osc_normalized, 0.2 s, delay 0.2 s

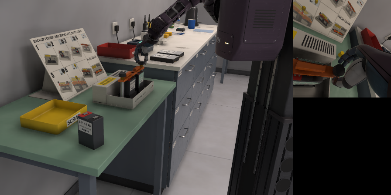R 293 -490 150, 0 1 -100, 54 -84 -1, 35, tips 13 15 104, 20 63 105, 5 63 105, -8 34 55, -18 33 50. Base. Camera 548 866 484, -19 -92 -35, -98 19 4

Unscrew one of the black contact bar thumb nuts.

[-0.002, 0.000, 0.001, 0.000, 0.000, 0.000, 0.28, -0.001, 0.031, 0.000, 0.000, -0.034, 0.000, 0.000, -0.035, 0.000, 0.000, 0.000, 0.000, 0.000, 0.000, 0.000, 0.000, 0.000, 0.000]
